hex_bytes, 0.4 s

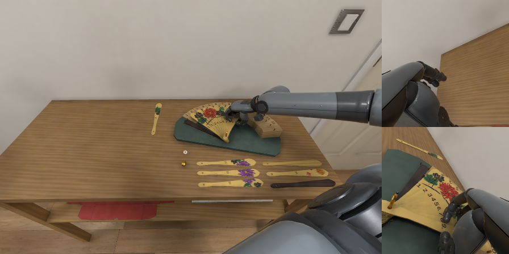R 191 523 535, -7 100 4, -72 -8 69, 6, tips 17 30 107, 25 60 109, 6 44 71, -13 40 62. L -487 264 206, 0 100 0, 42 0 -91, 96, tips 17 13 122, 29 -106 123, 6 -107 125, -18 -107 121. Base. Head -25 46. Camera 559, 0 72 70, 100 0 0

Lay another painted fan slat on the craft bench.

8038017DC8647EF802FB28008008008008008008008017DD7FF80D7ED800800800800800800000800800800800800800800800800800800800800800800800800
